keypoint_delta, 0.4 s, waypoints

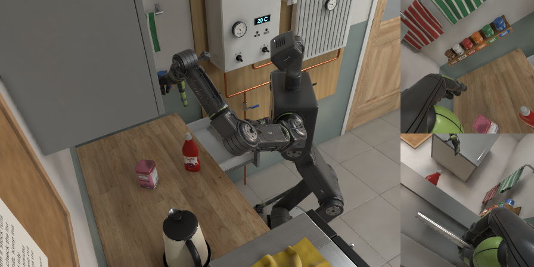R 141 1211 1479, -79 37 -49, -31 -93 -19, 0, tips 15 44 123, 21 52 125, 4 48 122, -12 48 121, -28 57 110. L -151 616 997, -4 100 6, 65 7 -75, 96, tips 15 12 123, 21 -106 124, 4 -106 125, -13 -107 122, -28 -104 102. Base. Camera 2002, -6 62 78, 100 9 0

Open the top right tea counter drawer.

R512498505499500500499500500t507541474i497477487m501496497r501495497l501496499 L500500500 B500500500
